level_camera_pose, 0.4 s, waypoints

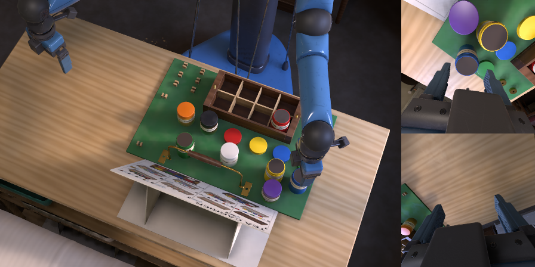R -411 1381 896, 0 100 0, -76 0 65, 94. L 277 1490 599, 0 100 1, -12 -1 99, 64. Base. Camera 1614, 0 90 43, 100 0 0
R397845474500600500424500565094 L569873400500600501488499599064 B500500500

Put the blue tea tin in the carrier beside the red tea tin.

L570886400500600500488500599064
